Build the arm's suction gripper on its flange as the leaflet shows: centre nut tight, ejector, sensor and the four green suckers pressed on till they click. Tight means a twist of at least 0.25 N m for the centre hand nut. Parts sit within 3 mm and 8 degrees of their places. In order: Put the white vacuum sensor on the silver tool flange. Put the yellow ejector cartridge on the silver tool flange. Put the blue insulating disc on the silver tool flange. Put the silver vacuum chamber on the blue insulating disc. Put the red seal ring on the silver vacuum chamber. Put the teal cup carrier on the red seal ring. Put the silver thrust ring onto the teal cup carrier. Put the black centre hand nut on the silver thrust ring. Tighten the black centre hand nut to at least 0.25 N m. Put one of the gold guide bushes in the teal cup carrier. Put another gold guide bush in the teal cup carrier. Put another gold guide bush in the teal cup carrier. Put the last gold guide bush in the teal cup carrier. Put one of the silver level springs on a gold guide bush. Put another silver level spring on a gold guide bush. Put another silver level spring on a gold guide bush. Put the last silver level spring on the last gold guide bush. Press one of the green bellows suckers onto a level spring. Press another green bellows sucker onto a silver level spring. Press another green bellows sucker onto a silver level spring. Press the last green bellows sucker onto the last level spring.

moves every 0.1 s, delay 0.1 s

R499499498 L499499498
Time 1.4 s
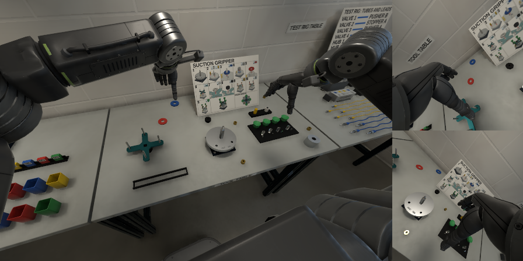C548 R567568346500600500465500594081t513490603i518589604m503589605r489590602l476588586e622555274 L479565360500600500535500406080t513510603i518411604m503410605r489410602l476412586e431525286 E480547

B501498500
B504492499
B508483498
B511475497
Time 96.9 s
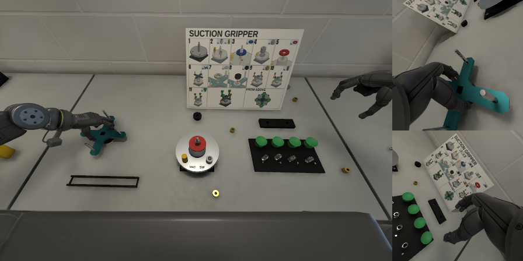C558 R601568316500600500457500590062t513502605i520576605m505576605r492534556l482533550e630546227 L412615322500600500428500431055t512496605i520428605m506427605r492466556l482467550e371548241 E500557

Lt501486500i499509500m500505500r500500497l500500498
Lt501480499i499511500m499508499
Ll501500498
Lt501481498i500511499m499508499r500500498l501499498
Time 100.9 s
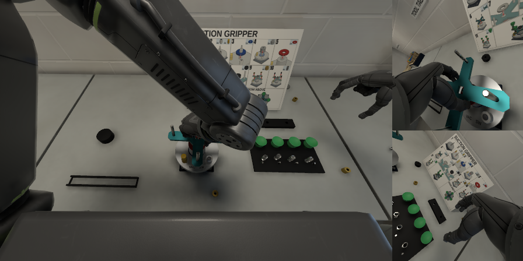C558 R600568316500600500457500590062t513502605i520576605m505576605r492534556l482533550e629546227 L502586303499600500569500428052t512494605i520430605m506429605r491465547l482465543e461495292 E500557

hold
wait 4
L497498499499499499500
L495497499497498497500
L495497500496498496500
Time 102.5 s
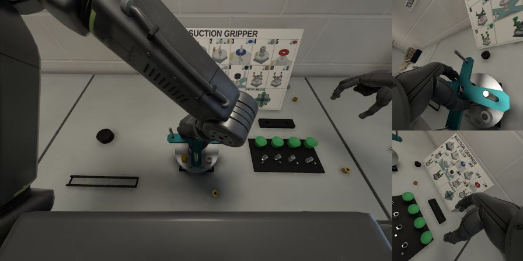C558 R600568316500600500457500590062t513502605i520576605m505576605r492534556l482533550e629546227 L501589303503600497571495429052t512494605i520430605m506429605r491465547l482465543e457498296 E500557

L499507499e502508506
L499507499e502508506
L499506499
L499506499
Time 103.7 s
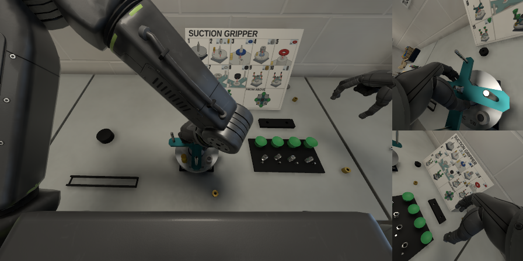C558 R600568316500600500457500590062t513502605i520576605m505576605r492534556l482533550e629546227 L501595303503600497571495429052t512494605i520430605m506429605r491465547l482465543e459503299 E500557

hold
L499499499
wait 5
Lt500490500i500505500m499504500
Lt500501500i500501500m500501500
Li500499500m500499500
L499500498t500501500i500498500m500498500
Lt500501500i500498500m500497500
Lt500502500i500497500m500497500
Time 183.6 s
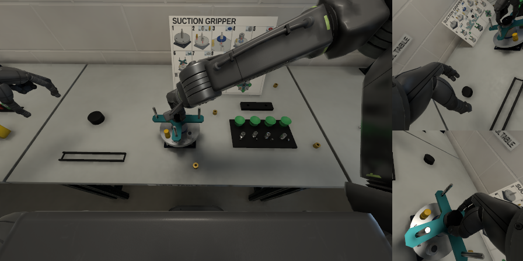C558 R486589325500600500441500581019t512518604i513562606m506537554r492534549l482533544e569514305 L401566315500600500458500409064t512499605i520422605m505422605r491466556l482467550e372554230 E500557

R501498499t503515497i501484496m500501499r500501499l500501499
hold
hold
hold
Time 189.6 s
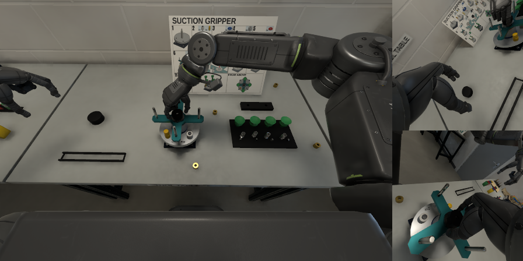C558 R486589325500600500415500447028t512511604i513567606m506537560r492534552l482532547e573542312 L401566315500600500458500409064t512499605i520422605m505422605r491466556l482467550e373554230 E500557

Rr500500502l500501502
Rr500500502
Ri500499500m500500501
Rt501505500i500495500
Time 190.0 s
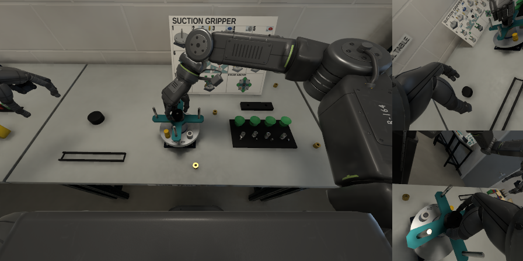C558 R486589325499600500418499442028t512511604i513567606m506537562r492534555l482533550e572542312 L401566315500600500458500409064t512499605i520422605m505422605r491466556l482467550e372554230 E500557

R501500499500501500500e499496500
R501500499501502500500t500505500i500495500
R501500499501503500500t500504500
R501499499500515500500t500504500i500499500
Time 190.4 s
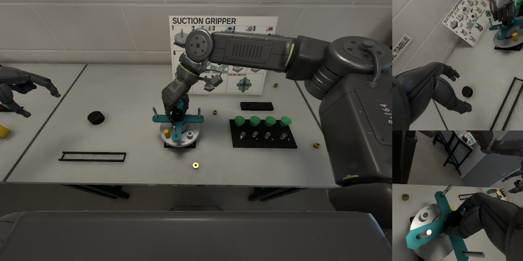C558 R486589325500600500417500444022t513516605i513563606m506537562r492534555l482533550e572541312 L401566315500600500458500409064t512499605i520422605m505422605r491466556l482467550e372554230 E500557

R501500499500534500500i500494499
R501500499500550500500t501509498i501488497m500500497r500500498l500500498e524468488
R502499498501560500500t502514497i502483496
R502498498501563501500r500500497l501500498
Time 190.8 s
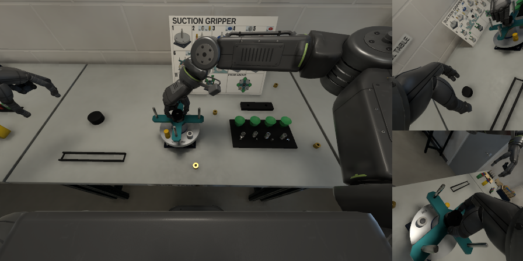C558 R486589325502600501401502486020t512517604i513562605m506537560r492534554l482533548e578532309 L401566315500600500458500409064t512499605i520422605m505422605r491466556l482467550e372554230 E500557

R502498498500561502500m500500497l501501498e492437482
R502498497500559502500r500500498e486456488
R501498498500561502500t503513497m500500497r500500498l500500498
R501498499501561502500m500500497r500500498l500500498
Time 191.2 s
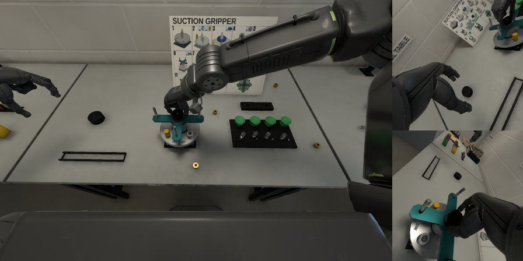C558 R486589324502600499414503551019t511518604i513563605m506537557r492534551l483534546e575517305 L401566315500600500458500409064t512499605i520422605m505422605r491466556l482467550e373554230 E500557

R500497499503547502500
Rm500500498r500500498l500500498
R500498499502512501500m500500498r500500498
hold
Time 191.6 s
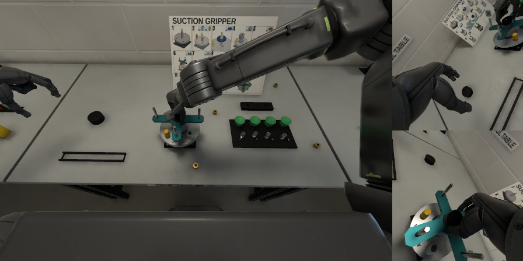C558 R486589324500600500441500581020t512517604i513562605m506537554r492534549l482534544e570515306 L401566315500600500458500409064t512499605i520422605m505422605r491466556l482467550e372554230 E500557

hold
Rm500501499r500501499l500501499
hold
R501498499500499500500t502507499i500493499
R501498499500497500500t500501500i500501500m500499501r500499501l500499501
R501498499500485500500t500499500
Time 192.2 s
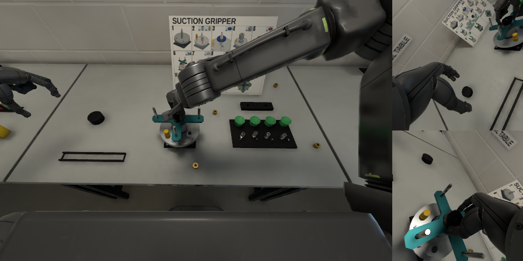C558 R486589324500600500442500581021t512517604i513562605m506538553r492535548l482534543e570515306 L401566315500600500458500409064t512499605i520422605m505422605r491466556l482467550e372554230 E500557

R501499498500465500500t500499500i500502500e516501496
R502500498499450500500t500498500i500502500
R501499499500443501500t500497500i501502500e520515500
R500498501500441502500i501502500e522542509
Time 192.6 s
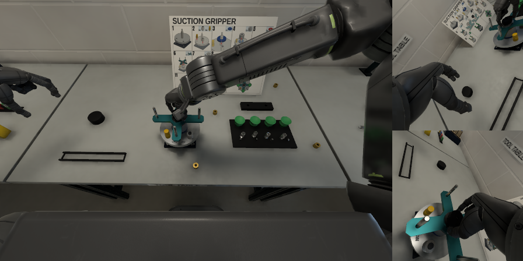C558 R486589324502600499416502554024t512515604i513566605m506537554r492534549l482533544e575516305 L401566315500600500458500409064t512499605i520422605m505422605r491466556l482467550e372554230 E500557

R500498501500439502500
R501499500499435502500t500498500m500500501r500500501l500500501
R501499499499432502500i499500500m500500504r500500502l501499502
R501499498498435503500m500500505r500501504l501500504e474543515
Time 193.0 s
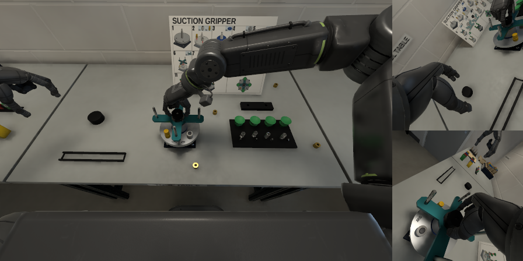C558 R486589325502600501401502489027t512512604i514567605m506537554r492534549l482533544e577535310 L401566315500600500458500409064t512499605i520422605m505422605r491466556l482467550e372554230 E500557

R500498497498453503500m500500505r500500504
Rm500500505l500500502
R501499497500489501500l500500501
Rr499500502l500500502
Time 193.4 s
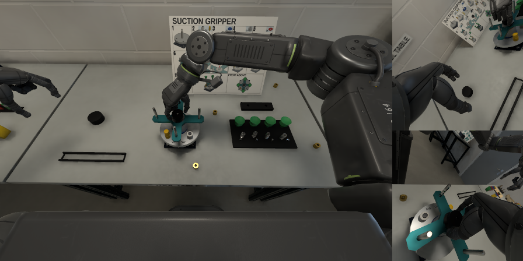C558 R486589324500600500417499444028t512511604i513567605m506537561r492534553l482533548e572541312 L401566315500600500458500409064t512499605i520422605m505422605r491466556l482467550e373554230 E500557

hold
hold
hold
hold
hold
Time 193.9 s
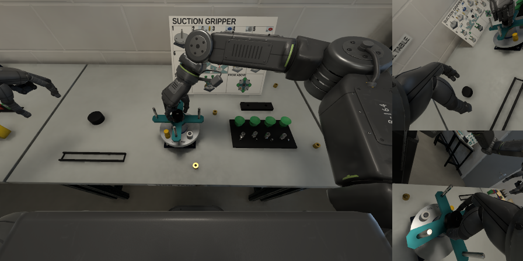C558 R486589324499600500419500442028t512511604i513567605m506537562r491534555l482533550e572541312 L401566315500600500458500409064t512499605i520422605m505422605r491466556l482467550e372554230 E500557

R501500499
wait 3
R501500499500501500500t501504500i500497500
R501500499500502500500t501505500i500495500
R501500499500503500500
R501499499500506500500t500504500i499495500
R501499499500522500500t500504500i499500500e513487495
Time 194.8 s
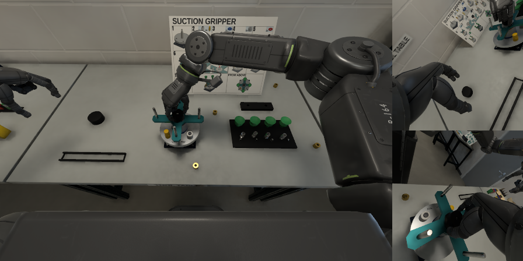C558 R486589324500600500417500444022t513516604i513563606m506537562r491534555l482533550e572541312 L401566315500600500458500409064t512499605i520422605m505422605r491466556l482467550e372554230 E500557

R502500500500540500500t500502500i500497500
R502500499501555500500t501507499i501491498m500500499r500500499l500500499
R501499498501562501500t502512497i502485496m500500497r500500497l500500498e511440482
R501498498500561502500t502513497i502483496e492423478
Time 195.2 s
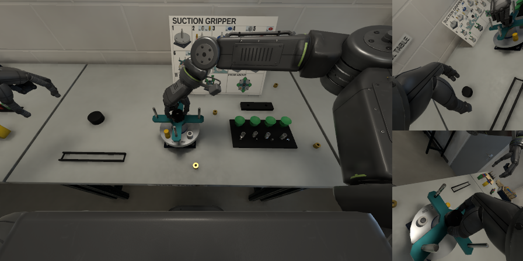C558 R486590325502600501401502485020t512517604i513563605m506537562r491534555l482533549e578530308 L401566315500600500458500409064t512499605i520422605m505422605r491466556l482467550e372554230 E500557

R501497497500556502500t502514497i502483496m500500497l501500498e481429479
R502497497500553502500t502515497m500500497r500500498l501501498e482456487
R501497497500557501500r500500498
R501497499501558502500t504515497m500500497r500500498l500500498
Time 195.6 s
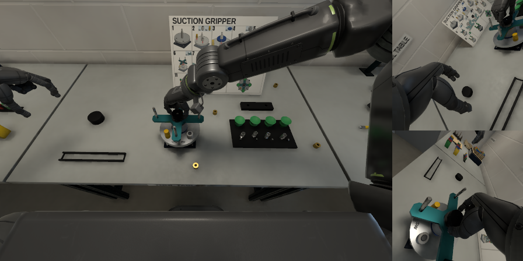C558 R486590324502600499411502546019t511518604i513562605m506537558r491534552l482534547e573513304 L401566315500600500458500409064t512499605i520422605m505422605r491466556l482467550e373554230 E500557

R500496500503544502500
R500496500503526502500t504513497m500500498r500500498l500500498
Rm500500498r500501498
hold
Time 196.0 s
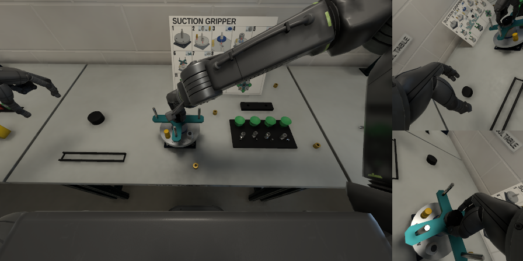C558 R486590324500600499441501581019t512517604i513562605m506537555r492534550l482534545e568512305 L401566315500600500458500409064t512499605i520422605m505422605r491466556l482467550e372554230 E500557

hold
Rt503516497i501485497m500501499r500501499l500501499
hold
hold
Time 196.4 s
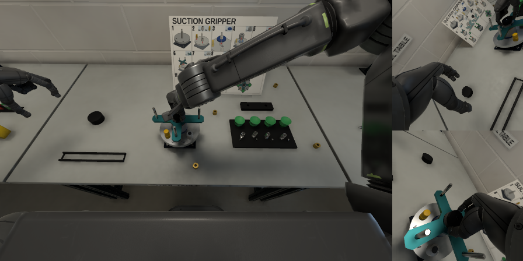C558 R486590325500600500442500582020t512517604i513561605m506537553r492535548l482534544e568512305 L401566315500600500458500409064t512499605i520422605m505422605r491466556l482467550e372554230 E500557

hold
R501497499i502485496r500501499
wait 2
R500497498500498500500t502512498i501490498
R500497498500493500500t500504500i500497500
R501497498500475500500t500499500i500501500
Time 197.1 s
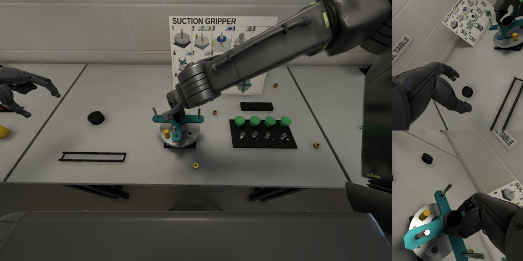C558 R486589324500600500441500581021t512516605i513561605m506538553r492536547l482535543e568512304 L401566315500600500458500409064t512499605i520422605m505422605r491466556l482467550e372554230 E500557

R501499498499457500500t500499500i500501500
R502499498500446500500t500498500i501502500
R501499499500443501500t500498500e525532507
R501498500500442502500t500495500i501504500m500499502r500500501l500500501e523559515
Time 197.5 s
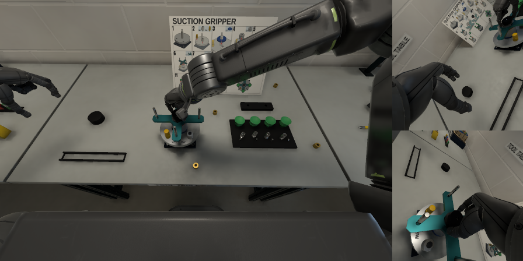C558 R486589324502600499412502547025t512514605i512565606m506538553r492536547l482535543e575515305 L401566315500600500458500409064t512499605i520422605m505422605r491466556l482467550e372554230 E500557

R501499500500438502500t500497499i500503499m500499505r500500503
R502500500499434502500r500499503l501498505
R501500499498431502500i499500500m500500505r500498506l500499503
R501499497498441502500m499500505e475539513
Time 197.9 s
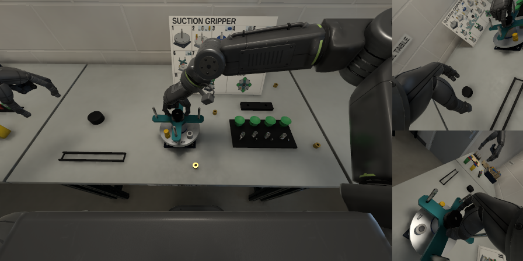C558 R486589325502600501402502482029t512511604i513568605m506537558r492535550l482534546e576537310 L401566315500600500458500409064t512499605i520422605m505422605r491466556l482467550e372554230 E500557

R500499496498462502500i500499500r500499504l500500501
R501499497499481502500
Rm500500501l500500501
Rr500500501l500500501
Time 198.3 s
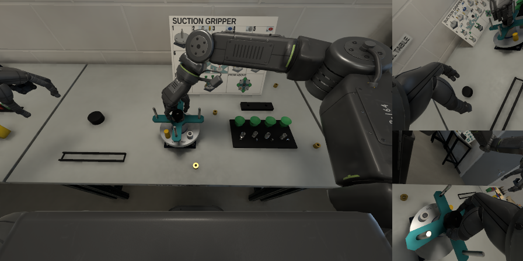C558 R486589324499600500418500443028t512511604i513567605m505537562r492534555l482533548e572542312 L401566315500600500458500409064t512499605i520422605m505422605r491466556l482467550e373554230 E500557

Rl500500501
Rl501499502
hold
hold
R501500499
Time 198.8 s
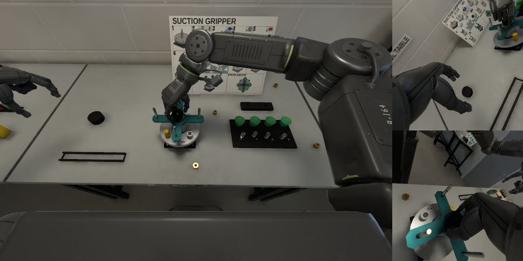C558 R486589325499600500418499442028t512511604i513567605m505537562r492534556l482532550e572542312 L401566315500600500458500409064t512499605i520422605m505422605r491466556l482467550e372554230 E500557

R501501499
hold
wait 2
R502500498500501499500t500503500i500497500
R502500499500502500500t500505500i500495500
